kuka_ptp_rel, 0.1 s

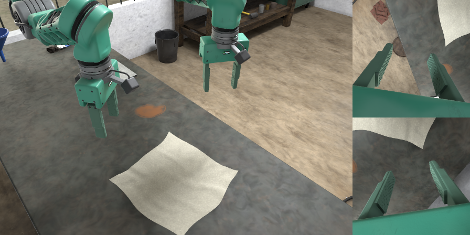R joints 2 -28 79 60 123 144 83, 439 -252 161, 0 0 -100, 62 -79 0, 67. L joints -20 -4 82 23 134 128 124, 501 58 159, 0 1 -100, -51 -86 0, 67. Torso joints 416. Camera 942 -463 606, -59 49 -64, 65 76 -1

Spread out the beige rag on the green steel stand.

R: PTP_REL {A1 0.23, A2 0.10, A3 -1.08, A4 0.00, A5 1.84, A6 -2.34, A7 -2.63}
R: GRIP(58.7)
L: PTP_REL {A1 -1.00, A2 -0.39, A3 0.04, A4 -0.95, A5 1.18, A6 -1.94, A7 -0.65}
L: GRIP(58.8)
